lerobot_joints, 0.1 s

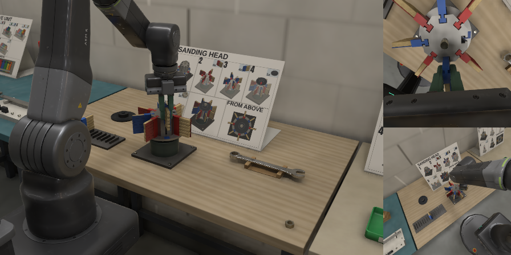R joints -8 27 101 0 51 145, 470 -11 155, 0 0 -100, 67 -74 0, 11. Torso joints 477. Base. Camera -416 -582 603, 79 44 -42, 49 -87 1
{"j1.pos": -7.8, "j2.pos": 27.2, "j3.pos": 101.3, "j4.pos": -0.2, "j5.pos": 51.3, "j6.pos": 145.5, "grip.pos": 10, "t1.pos": 476.9, "forward.pos": 0.0, "left.pos": 0.0, "turn_left.pos": 0.0}

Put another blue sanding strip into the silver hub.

{"j1.pos": -7.7, "j2.pos": 27.9, "j3.pos": 101.4, "j4.pos": -0.1, "j5.pos": 50.5, "j6.pos": 145.3, "grip.pos": 0, "t1.pos": 476.9, "forward.pos": -0.1, "left.pos": 0.1, "turn_left.pos": 0.0}
